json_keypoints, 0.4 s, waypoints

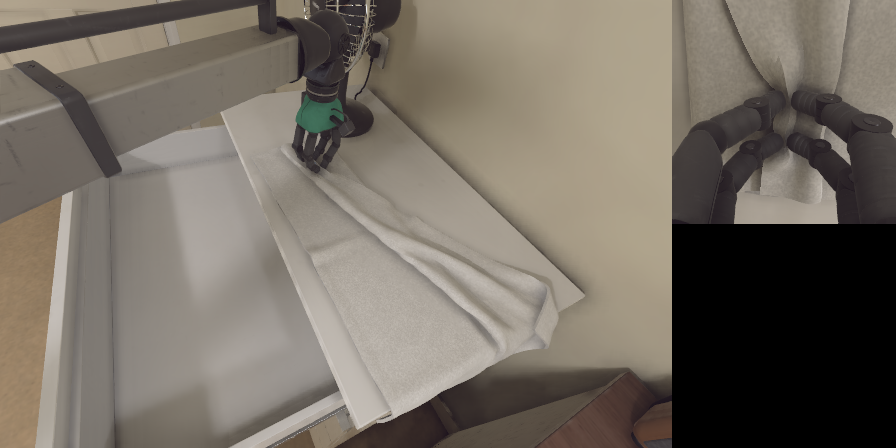R 503 -850 186, 0 0 -100, -27 96 0, 2, tips 19 -5 148, 18 13 147, -18 9 147, -18 -9 147. Camera 13 -608 602, 55 -37 -75, -43 -89 12
{"arm": {"points": [503.6, -849.9, 306.5, 506.1, -860.4, 186.5, 500.2, -839.3, 186.5], "thumb": [18.6, -5.2, 147.7], "index": [18.4, 12.7, 147.5], "middle": [-18.4, 9.5, 146.8], "ring": [-18.4, -8.5, 147.4]}}

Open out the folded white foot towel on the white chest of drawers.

{"arm": {"points": [503.6, -849.9, 337.0, 505.8, -859.6, 217.0, 500.4, -840.4, 217.1], "thumb": [18.6, 6.9, 141.8], "index": [18.4, -3.5, 140.6], "middle": [-18.4, -5.3, 140.6], "ring": [-18.4, 7.0, 140.2]}}
